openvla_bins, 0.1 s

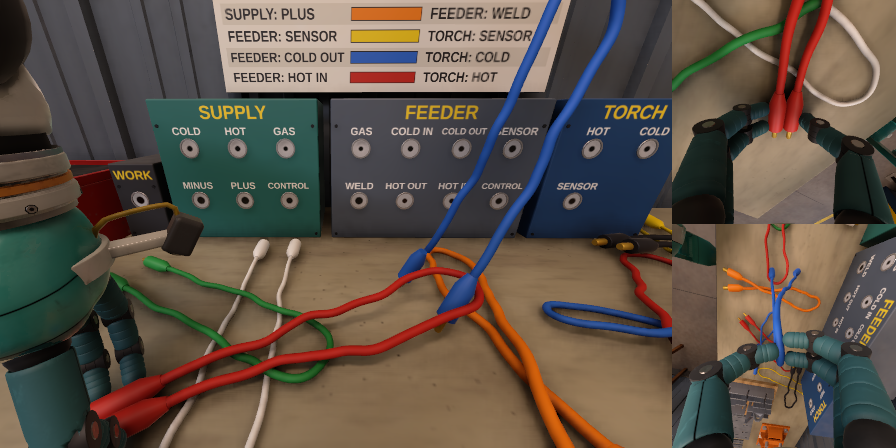R 187 -212 177, 0 92 39, -28 -37 88, 3, tips 0 -13 130, 12 7 132, -12 8 132. L -161 130 180, 0 92 40, 56 33 -76, 31, tips 0 25 145, 12 -23 145, -12 -24 146. Base. Head 0 23. Camera 211, 0 -92 -39

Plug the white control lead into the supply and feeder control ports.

137 123 121 128 124 126 0 128 128 128 128 128 128 128 128 128 128 128 128 128 128 128 34 128 127 128 128 128 128 128 129 128 128 128 128 128 128
